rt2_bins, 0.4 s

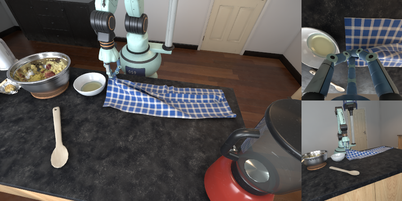R 355 -41 104, 1 0 -100, 46 89 0, 0, tips 0 -6 147, 7 1 145, -8 5 147. Camera 944 243 570, -69 -9 -72, -17 99 3

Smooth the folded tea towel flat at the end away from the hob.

0 87 130 87 128 129 168 197 128 128 128 128 128 128 128 128 128
